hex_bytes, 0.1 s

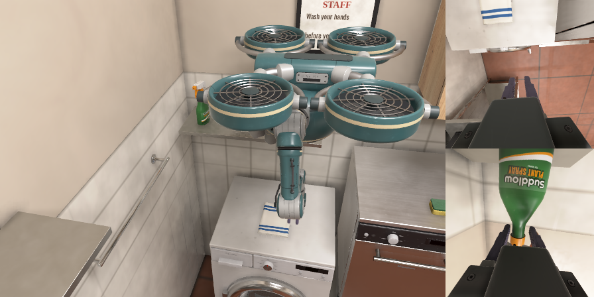R -145 773 1602, -93 4 37, -38 0 -93, 42. L 231 1060 1016, 0 100 -1, 98 0 -22, 20. Camera 2225, -3 56 83, 100 5 0

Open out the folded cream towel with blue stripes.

800800800800800800797800800800800800800BE7
